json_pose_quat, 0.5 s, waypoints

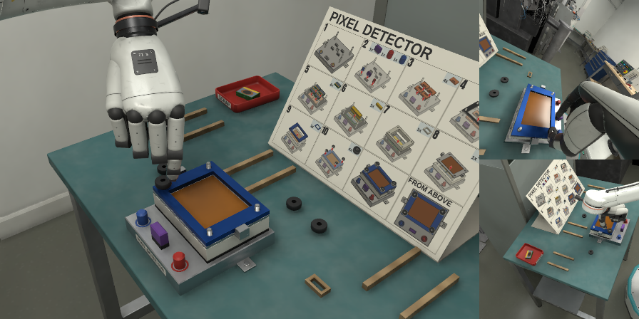R 498 0 132, 0 0 -100, -59 -81 0, 24, tips 21 34 176, 22 98 178, 9 62 105, -14 57 93, -30 56 84. Base. Camera 68 -517 611, 61 52 -59, 64 -77 -2
{"arm": {"position": [0.498, 0.000, 0.132], "rotation": [0.002, -0.951, 0.308, 0.002], "gripper": 0.024, "thumb": [0.021, 0.034, 0.176], "index": [0.022, 0.098, 0.178], "middle": [0.009, 0.062, 0.105], "ring": [-0.014, 0.057, 0.093], "little": [-0.030, 0.056, 0.084]}, "base": [0.000, 0.000, 0.000]}

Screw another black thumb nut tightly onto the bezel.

{"arm": {"position": [0.522, -0.039, 0.133], "rotation": [0.000, -1.000, 0.017, 0.000], "middle": [0.009, 0.062, 0.106], "little": [-0.030, 0.056, 0.085]}}
